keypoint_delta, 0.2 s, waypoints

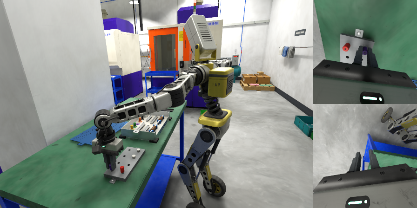R 348 331 1549, 0 100 0, 9 0 -100, 24. L -208 437 543, 0 100 0, -94 0 33, 14. Base. Camera 478, -2 32 95, 100 5 0

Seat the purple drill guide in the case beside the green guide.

R501499500501500500500500500 L501478503511500498485500507 B500500500
